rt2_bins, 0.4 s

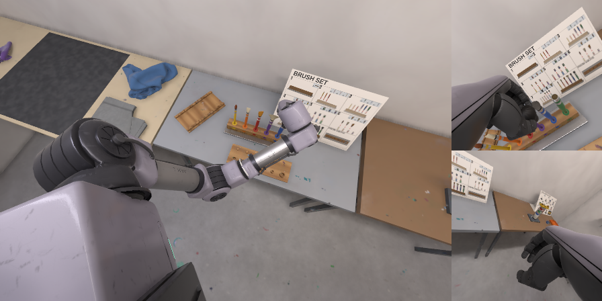R 440 -311 1120, 0 1 -100, 100 0 0, 24, tips 15 27 124, 22 66 125, 5 66 125, -11 40 66, -27 38 60. L 574 290 1038, 1 0 -100, -71 -71 -1, 22, tips 15 -27 124, 22 -64 125, 5 -63 125, -12 -43 56, -28 -40 51. Base. Head 64 68. Camera 185 51 1684, 16 34 -93, 90 -44 0

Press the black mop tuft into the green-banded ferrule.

0 128 128 128 128 128 128 191 128 128 128 128 128 128 128 128 128 128 128 128 128 128 128 179 116 113 127 127 129 238 128 128 128 128 128 128 128 128 128 128 128 128 128 128 128 128 128 128 128 128
